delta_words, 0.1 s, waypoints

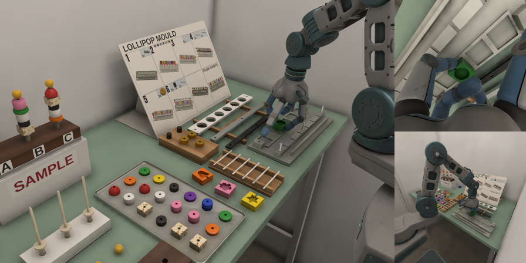R 296 545 964, -4 100 4, -79 -6 62, 35, tips 0 -21 158, 129 0 133, 0 32 161, 23 0 98. Base. Camera 1434, 2 52 85, 100 -4 0

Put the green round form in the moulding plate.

R down 4 tipnear 1 close 14t500509496i500500500m500486496r500500501
